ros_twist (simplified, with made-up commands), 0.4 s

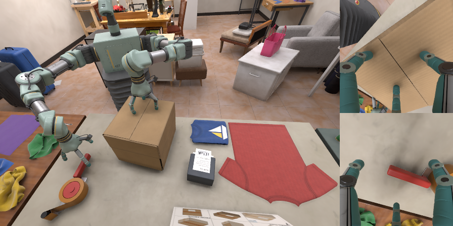R 588 -304 877, 0 0 -100, 87 -49 0, 142, tips 0 -82 146, 71 41 146, -71 41 147. L 513 75 1048, 0 -1 -100, 54 84 -1, 111, tips 0 64 147, 55 -32 147, -55 -32 147. Base. Camera 1108 90 1561, -69 13 -71, 25 96 -7

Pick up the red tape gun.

right_twist: {linear: {x: -0.002, y: 0.003, z: -0.025}, angular: {x: 0.00, y: 0.00, z: 0.02}}
right_gripper: {position: 0.142}
right_thumb: {thumb_x: 0.000, thumb_y: 0.000, thumb_z: 0.000}
right_index: {index_x: 0.000, index_y: 0.000, index_z: 0.000}
right_middle: {middle_x: 0.000, middle_y: 0.000, middle_z: 0.000}
left_twist: {linear: {x: 0.000, y: 0.000, z: 0.000}, angular: {x: 0.00, y: 0.00, z: 0.00}}
left_gripper: {position: 0.111}
left_thumb: {thumb_x: 0.000, thumb_y: 0.000, thumb_z: 0.000}
left_index: {index_x: -0.003, index_y: 0.000, index_z: -0.001}
left_middle: {middle_x: 0.000, middle_y: 0.000, middle_z: 0.000}
cmd_vel: {linear: {x: 0.000, y: 0.000}, angular: {z: 0.000}}
